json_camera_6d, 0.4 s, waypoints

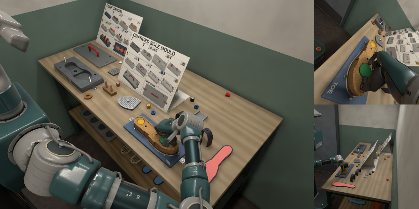R 37 152 917, 4 67 74, -70 -51 50, 25, tips 16 19 107, 17 74 107, 6 45 64, -10 43 58, -22 41 52. Base. Camera 772, -1 -74 -68
{"arm": {"position": [0.037, 0.152, 0.917], "rotation": [-0.711, 0.540, -0.450, -0.702, -0.510, 0.497], "gripper": 0.025, "thumb": [0.016, 0.019, 0.107], "index": [0.017, 0.074, 0.107], "middle": [0.006, 0.045, 0.064], "ring": [-0.010, 0.043, 0.058], "little": [-0.022, 0.041, 0.052]}, "base": [0.000, 0.000, 0.000]}

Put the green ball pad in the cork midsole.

{"arm": {"position": [0.036, 0.150, 0.916], "rotation": [-0.711, 0.541, -0.450, -0.702, -0.510, 0.497], "gripper": 0.027, "thumb": [0.014, 0.017, 0.107], "index": [0.017, 0.075, 0.107], "middle": [0.006, 0.045, 0.065], "ring": [-0.010, 0.042, 0.058], "little": [-0.021, 0.041, 0.052]}, "base": [0.000, 0.000, 0.000]}
